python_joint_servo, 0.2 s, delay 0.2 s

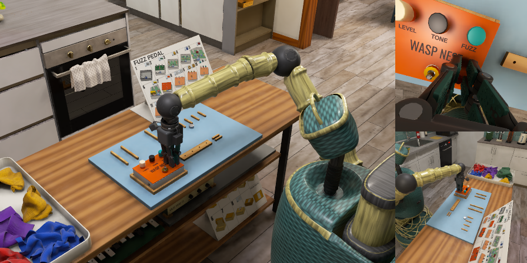R joints 133 8 74 96 -48 -80 76, 581 203 82, -1 0 -100, 3 -100 0, 12. Torso joints 280. Base. Camera -418 999 1080, 60 -56 -57, -68 -73 0
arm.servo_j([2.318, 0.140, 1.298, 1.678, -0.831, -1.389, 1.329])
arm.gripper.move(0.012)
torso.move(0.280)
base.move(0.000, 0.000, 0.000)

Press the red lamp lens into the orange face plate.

arm.servo_j([2.321, 0.137, 1.294, 1.682, -0.836, -1.387, 1.332])
arm.gripper.move(0.027)
